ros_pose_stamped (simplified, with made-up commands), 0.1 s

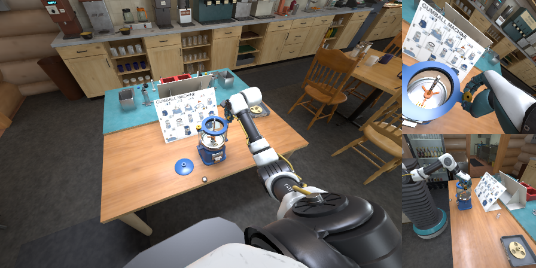R 551 -430 289, 0 1 -100, 98 -18 0, 18, tips 16 31 124, 24 62 126, 6 65 125, -10 40 60, -21 39 54. Base. Head -25 48. Camera 64 -38 839, 61 -28 -74, -42 -91 0
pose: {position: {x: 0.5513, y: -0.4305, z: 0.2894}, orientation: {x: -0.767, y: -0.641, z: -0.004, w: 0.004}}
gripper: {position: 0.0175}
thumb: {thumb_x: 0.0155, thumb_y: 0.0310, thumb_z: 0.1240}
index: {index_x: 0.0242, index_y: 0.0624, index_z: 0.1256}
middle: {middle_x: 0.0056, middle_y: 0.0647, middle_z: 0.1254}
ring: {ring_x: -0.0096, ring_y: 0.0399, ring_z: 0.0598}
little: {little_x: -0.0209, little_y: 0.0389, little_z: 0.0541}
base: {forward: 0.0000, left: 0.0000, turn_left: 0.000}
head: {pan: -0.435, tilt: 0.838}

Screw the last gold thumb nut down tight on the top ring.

pose: {position: {x: 0.5512, y: -0.4311, z: 0.2889}, orientation: {x: -0.909, y: -0.416, z: -0.001, w: 0.002}}
gripper: {position: 0.0029}
thumb: {thumb_x: 0.0170, thumb_y: 0.0486, thumb_z: 0.1186}
index: {index_x: 0.0220, index_y: 0.0522, index_z: 0.1222}
middle: {middle_x: 0.0056, middle_y: 0.0538, middle_z: 0.1204}
ring: {ring_x: -0.0096, ring_y: 0.0405, ring_z: 0.0580}
little: {little_x: -0.0209, little_y: 0.0399, little_z: 0.0525}
base: {forward: 0.0000, left: -0.0001, turn_left: 0.000}
head: {pan: -0.432, tilt: 0.839}
